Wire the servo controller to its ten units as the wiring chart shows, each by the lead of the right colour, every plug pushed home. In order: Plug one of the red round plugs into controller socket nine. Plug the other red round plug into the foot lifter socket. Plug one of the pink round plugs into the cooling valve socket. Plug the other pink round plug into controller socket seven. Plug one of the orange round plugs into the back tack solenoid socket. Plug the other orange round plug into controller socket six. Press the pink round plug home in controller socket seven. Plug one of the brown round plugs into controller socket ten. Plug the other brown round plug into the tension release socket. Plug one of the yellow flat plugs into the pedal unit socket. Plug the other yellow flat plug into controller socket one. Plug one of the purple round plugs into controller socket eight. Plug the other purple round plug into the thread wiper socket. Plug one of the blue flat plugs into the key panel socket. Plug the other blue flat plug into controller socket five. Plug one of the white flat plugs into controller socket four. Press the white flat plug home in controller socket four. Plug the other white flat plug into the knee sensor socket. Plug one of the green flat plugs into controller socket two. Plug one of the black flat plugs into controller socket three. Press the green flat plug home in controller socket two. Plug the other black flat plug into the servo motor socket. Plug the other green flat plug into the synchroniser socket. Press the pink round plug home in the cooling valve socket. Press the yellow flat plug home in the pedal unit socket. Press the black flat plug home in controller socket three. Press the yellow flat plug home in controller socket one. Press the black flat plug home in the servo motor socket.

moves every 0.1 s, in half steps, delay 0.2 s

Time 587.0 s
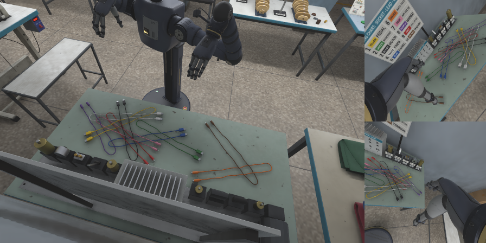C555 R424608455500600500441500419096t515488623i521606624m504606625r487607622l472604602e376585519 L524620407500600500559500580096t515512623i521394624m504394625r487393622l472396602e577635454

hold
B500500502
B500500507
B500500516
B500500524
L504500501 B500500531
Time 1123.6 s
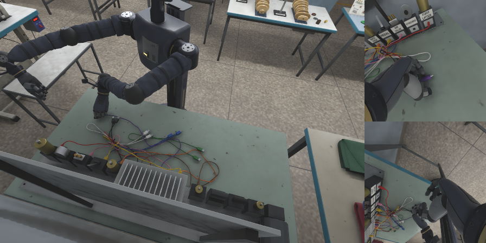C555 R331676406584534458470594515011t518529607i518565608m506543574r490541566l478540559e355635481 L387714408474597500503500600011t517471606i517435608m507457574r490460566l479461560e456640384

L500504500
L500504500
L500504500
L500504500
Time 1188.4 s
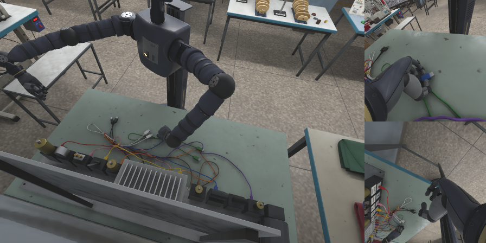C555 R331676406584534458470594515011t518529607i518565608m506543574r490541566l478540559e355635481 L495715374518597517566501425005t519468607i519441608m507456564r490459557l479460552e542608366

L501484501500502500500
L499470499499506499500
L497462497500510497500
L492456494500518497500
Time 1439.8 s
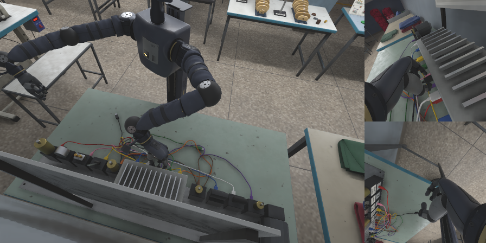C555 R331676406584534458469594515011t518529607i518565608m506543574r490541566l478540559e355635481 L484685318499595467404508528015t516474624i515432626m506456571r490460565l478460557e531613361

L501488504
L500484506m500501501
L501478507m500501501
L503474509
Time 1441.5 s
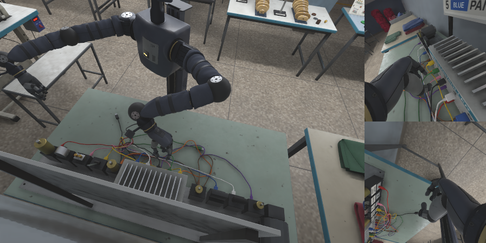C555 R331676406584534458470594515011t518529607i518565608m506543574r490541566l478540559e355635481 L488674326499595467404508528015t515474624i515432626m506457574r490460566l479461560e539610364

Lt500531500i500471499
Lt500529497i501474496
hold
hold
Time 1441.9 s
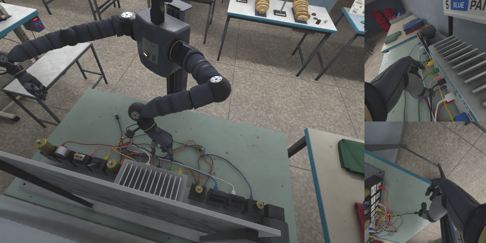C555 R331676406584534458469594515011t518529607i518565608m506543574r490541566l478540559e355635481 L488674326499595467404508528061t515505625i515401626m506457574r490460566l479461560e539610364

hold
hold
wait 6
L504500499t500494502i499513502
L507502496500500503500t500489501i499518497
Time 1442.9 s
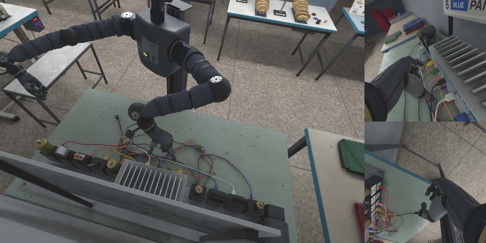C555 R331676406584534458469594515011t518529607i518565608m506543574r490541566l478540559e355635481 L488674326499595467404508528072t515512623i515395624m506457574r490460566l479461560e539610364

L513504493t500488501i500515495
L517504492501498504500t500489498i501513484
L520504489501496504500t500491494i501511486
L521504485500498506500t500489487i501510490
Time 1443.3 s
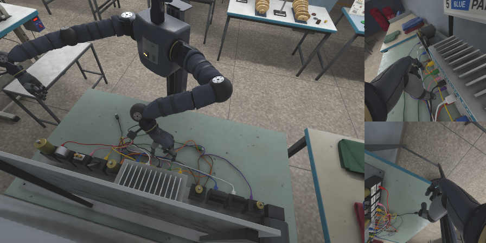C555 R331676406584534458470594515011t518529607i518565608m506543574r490541566l478540559e355635481 L491675325497595468404506528047t515498624i515417617m506457574r490460566l479461560e542611365

L523506483500498506500t501489484i502510497
L524508485501498507500t501489488i502512500
L520512486501498504500t501489494i501511500
L517516489501498504500t501490498i500505500
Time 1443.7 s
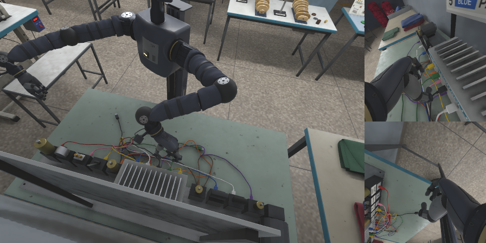C555 R331676406584534458470594515011t518529607i518565608m506543574r490541566l478540559e355635481 L495676321493595468403502526025t516484608i517431608m506457574r490460566l479461560e547613367

L510522493500498503500t501490500i500503500
L504526496t501493500
L499524499t500498500i500501500
L497518500t500502499i501504499m500500499r500500499l500500499e496514496
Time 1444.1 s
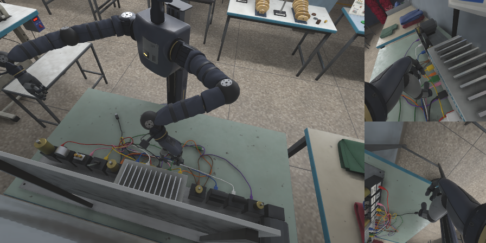C555 R331676406584534458469594515011t518529607i518565608m506543574r490541566l478540559e355635481 L498681320492595469403500525009t517471607i518437608m506457574r490460566l479461560e549615367

L499512501t500500499i500501500m500500501r500501500l500499500
L501510501i500502499m500500501r500500499
Lt500494499i500504498m500500498r500500498l500500499
Lt500500501i500499500m500499500r500499500l500501500
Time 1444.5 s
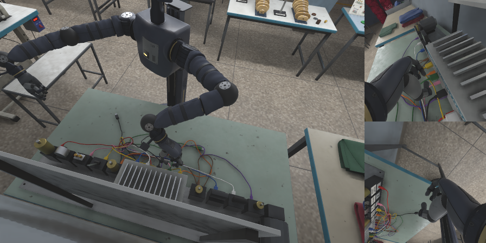C555 R331676406584534458469594515011t518529607i518565608m506543574r490541566l478540559e355635481 L497684320492595468403500525008t517471606i518439608m506457574r490460566l479460559e548617366

Lt500499501m500500501r500500501
Lt500500501
hold
L499500499
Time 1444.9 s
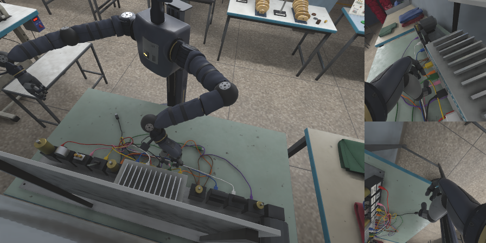C555 R331676406584534458469594515011t518529607i518565608m506543574r490541566l478540559e355635481 L497684320492595469403500525006t517469607i518439607m506457575r490460566l479461559e548617366

L499502499
L501506499
L501508499
L501508499
L500508500
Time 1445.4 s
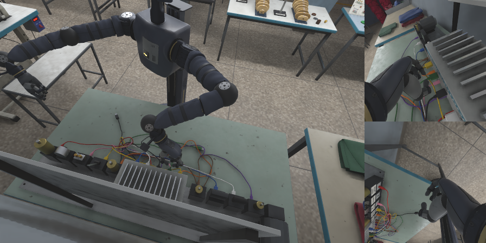C555 R331676406584534458470594515011t518529607i518565608m506543574r490541566l478540559e355635481 L497685319492595469403500525006t517468607i518438607m506457575r490460566l479461559e548618366

L500508500
L500508497
L500508497
L500508500500498500500
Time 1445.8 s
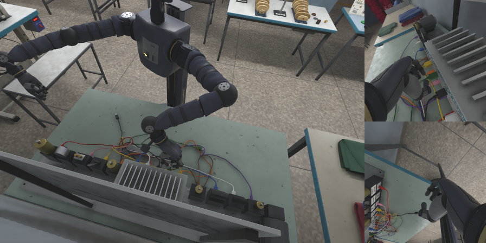C555 R331676406584534458469594515011t518529607i518565608m506543574r490541566l478540559e355635481 L497687319492595469403500525006t517468607i518438607m506457575r490460566l479461559e548618366

L500508500
L501508499
L501508499
L500506500
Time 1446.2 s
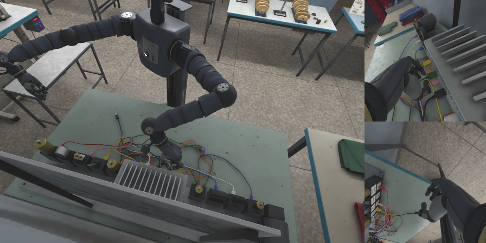C555 R331676406584534458469594515011t518529607i518565608m506543574r490541566l478540559e355635481 L497688319492595469403500524006t517468607i518438607m506457575r490460566l479461559e547619365

L499504499
L499504499
hold
hold
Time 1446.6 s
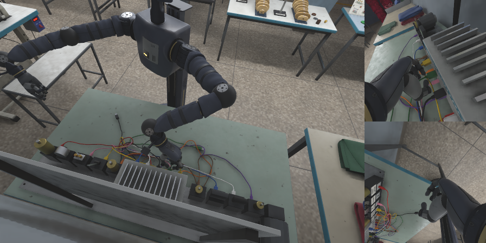C555 R331676406584534458469594515011t518529607i518565608m506543574r490541566l478540559e355635481 L497690318492595469403500524006t517468607i518438607m506457575r490460566l479461559e547619365

hold
Lt500495500i500504501
hold
Li500505500
Lt500498500i501506500
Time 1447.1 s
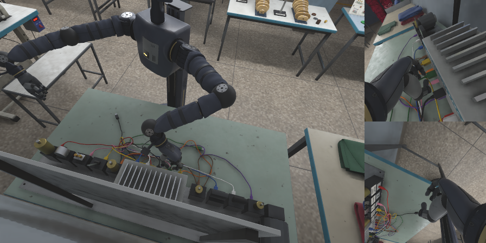C555 R331676406584534458469594515011t518529607i518565608m506543574r490541566l478540559e355635481 L497690318492595469403500524001t517465607i518441608m506457575r490460566l479461559e547619365

Li501506500
Lt500499500i500500499
L499500496t501496497i501506496m500500499r500500499l500499499
L497500489t501490493i502512492m500500497r500500497l501499498
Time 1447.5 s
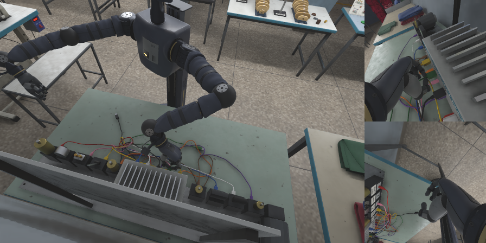C555 R331676406584534458469594515011t518529607i518565608m506543574r490541566l478540559e355635481 L497690318492595469403500524000t517464607i519445609m506457575r490460566l479461559e547619365

L497498486t502485491i503516490l501499497
L496498484m500500497r500500497
L494498483t502486492m500500497r500500497l500500498
L493498482m500500497r500500497l500500498
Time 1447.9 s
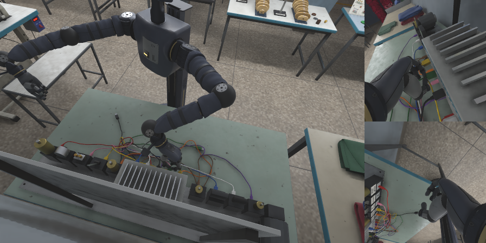C555 R331675407584534458469594515011t518529607i518565608m506543574r490541566l478540559e355635481 L498690318492595469403500524000t517462605i520447607m506457571r490460563l479460557e546619365

Lm500500497r500500497l500500498
hold
L494498480m500500497r500499497l500499498
L493498479
Lm500500497l500499498
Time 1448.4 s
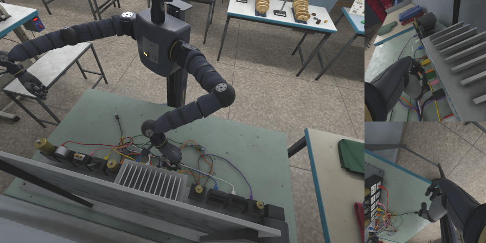C555 R331675407584534458469594515011t518529607i518565608m506543574r490541566l478540559e355635481 L498690318492595469403500524000t517462605i519447607m506457567r490460559l479460554e546619365

hold
L493498476m500499498r500499499l500499499
hold
L492498474
Lm500499499r499499499l500500499
